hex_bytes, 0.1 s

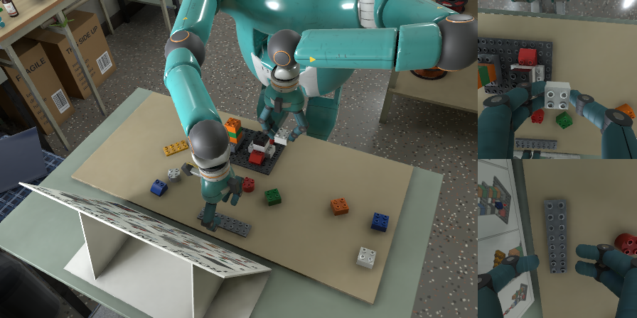R -94 730 491, 0 100 0, 44 0 90, 42, tips 0 -30 129, 12 29 131, -12 29 131. L 51 673 672, -2 100 0, 90 2 -44, 27, tips 0 22 145, 12 -22 146, -12 -22 146. Base. Camera 784, -6 75 66, 100 8 0

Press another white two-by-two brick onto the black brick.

800800800800800800A9E80080080080080080080080080080B74780D800800800E7D800800800800800800800800800800800800
